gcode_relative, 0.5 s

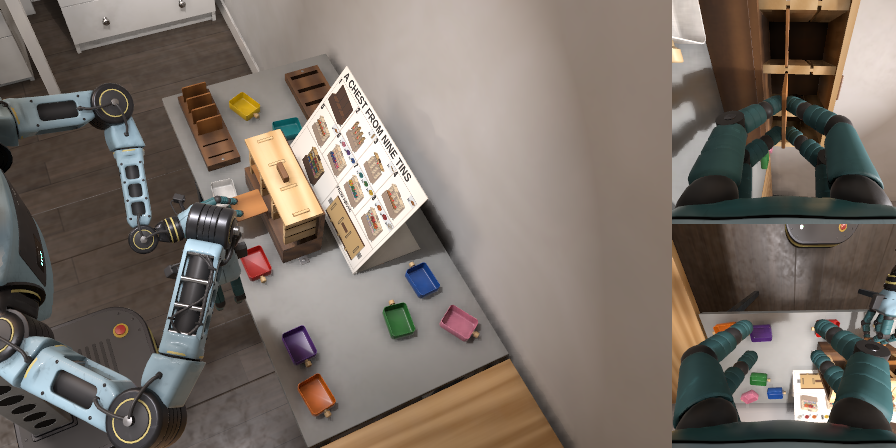R 423 -230 291, 0 0 -100, 0 100 0, 60, tips 19 -38 131, 19 38 131, -19 38 131, -19 -38 131. L 529 29 105, 100 2 -4, 4 1 100, 0, tips 19 7 130, 19 -6 131, -19 -7 130, -19 7 131. Base. Camera 341 -724 1352, 27 43 -86, 91 -41 8

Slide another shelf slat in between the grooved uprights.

T1 G91 G1 X0.0 Y0.0 Z0.0 A0.0 B0.0 C0.0 S60.2
T2 G91 G1 X11.2 Y-0.4 Z0.2 A0.1 B0.2 C0.1 S0.0
T2 M100 (thumb) 0.0 1.0 1.0
T2 M100 (middle) -1.0 0.1 -0.7
T2 M100 (ring) -1.0 0.4 0.9
